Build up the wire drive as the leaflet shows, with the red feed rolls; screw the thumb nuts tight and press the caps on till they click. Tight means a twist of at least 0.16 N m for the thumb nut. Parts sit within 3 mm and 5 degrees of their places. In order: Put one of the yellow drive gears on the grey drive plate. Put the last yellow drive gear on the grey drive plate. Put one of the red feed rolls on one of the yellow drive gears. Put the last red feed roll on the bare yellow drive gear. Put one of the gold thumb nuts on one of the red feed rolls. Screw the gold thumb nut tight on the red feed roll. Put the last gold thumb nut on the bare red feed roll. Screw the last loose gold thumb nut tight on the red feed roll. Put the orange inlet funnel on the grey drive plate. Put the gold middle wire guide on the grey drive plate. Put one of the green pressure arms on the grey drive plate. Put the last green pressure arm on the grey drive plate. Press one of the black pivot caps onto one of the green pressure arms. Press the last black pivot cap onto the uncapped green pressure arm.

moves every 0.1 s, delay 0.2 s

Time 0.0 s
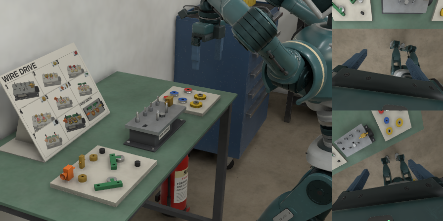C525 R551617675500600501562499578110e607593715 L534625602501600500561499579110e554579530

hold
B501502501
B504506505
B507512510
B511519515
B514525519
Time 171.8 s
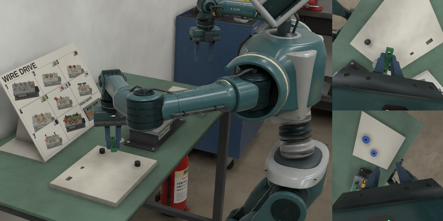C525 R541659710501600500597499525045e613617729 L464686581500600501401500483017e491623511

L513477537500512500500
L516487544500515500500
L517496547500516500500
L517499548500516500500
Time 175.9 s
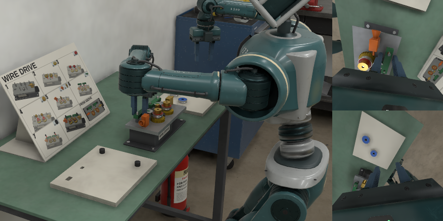C525 R541659710501600500597500525045e613617729 L482684635500600501409499542031e482622560

hold
L500492500
L499484499500501500500
L492479491500507500500
L484480483500513500504
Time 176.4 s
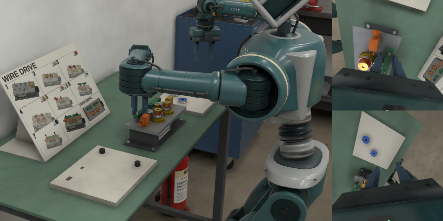C525 R541660710501600500597499525045e613617729 L482683635500600501409499542026e482622560

L480486478500517500500
L480493477500518500500
L480497476500518500500
L479499476500519500500
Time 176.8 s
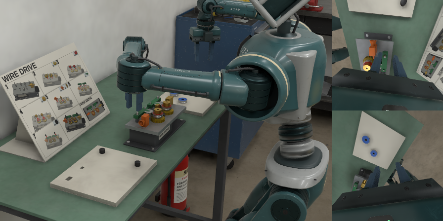C525 R541659710501600500597500525045e613617729 L476675628500600501418499557030e482618553

L479500476500519500500
L479500477499518500500
L479502477499519500500
L479504477500519500500
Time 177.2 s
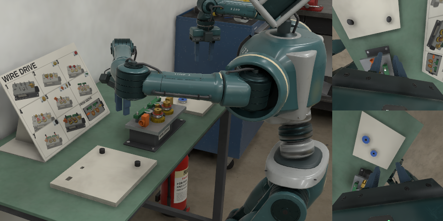C525 R541659710500600500597500525045e613617729 L467674618500600502437499578030e482619543

L479509476500518500500
L480516477500518500500
L484527481499515500500
L488534486499511500500
